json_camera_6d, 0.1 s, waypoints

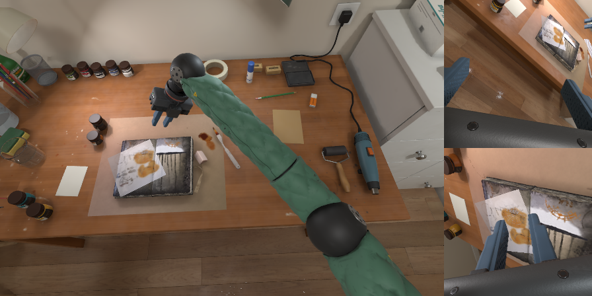R -195 -82 695, -52 53 67, 80 4 60, 26. L -406 400 271, -9 -47 88, 86 -48 -17, 110. Camera 696, -2 -46 -89
{"right": {"position": [-0.195, -0.082, 0.695], "rotation": [-0.293, -0.846, 0.446, 0.802, 0.038, 0.597], "gripper": 0.026}, "left": {"position": [-0.406, 0.400, 0.271], "rotation": [-0.504, -0.743, -0.441, 0.859, -0.482, -0.171], "gripper": 0.110}}

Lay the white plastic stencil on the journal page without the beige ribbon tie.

{"right": {"position": [-0.190, -0.088, 0.688], "rotation": [-0.294, -0.844, 0.448, 0.801, 0.038, 0.597], "gripper": 0.026}, "left": {"position": [-0.406, 0.399, 0.272], "rotation": [-0.504, -0.743, -0.441, 0.859, -0.482, -0.171], "gripper": 0.110}}
